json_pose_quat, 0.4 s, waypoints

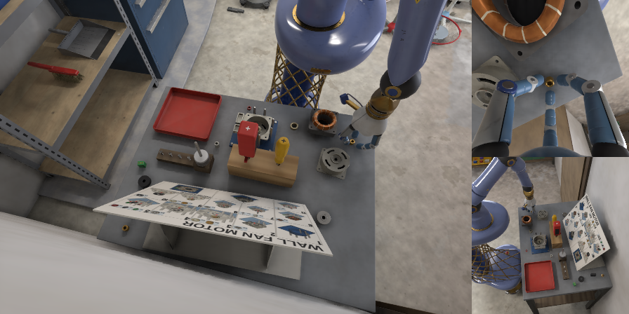R 388 179 20, 1 0 -100, -38 92 0, 25, tips 0 -21 147, 17 10 146, -18 10 146. Base. Camera 823 -60 688, -41 -14 -90, -23 97 -5
{"arm": {"position": [0.388, 0.179, 0.020], "rotation": [0.003, -0.195, 0.981, 0.000], "gripper": 0.025, "thumb": [0.000, -0.021, 0.147], "index": [0.017, 0.010, 0.146], "middle": [-0.018, 0.010, 0.146]}, "base": [0.000, 0.000, 0.000]}

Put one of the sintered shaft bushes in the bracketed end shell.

{"arm": {"position": [0.388, 0.178, 0.018], "rotation": [0.005, -0.191, 0.982, 0.001], "gripper": 0.017, "thumb": [0.000, -0.016, 0.147], "index": [0.014, 0.008, 0.146], "middle": [-0.014, 0.008, 0.146]}}
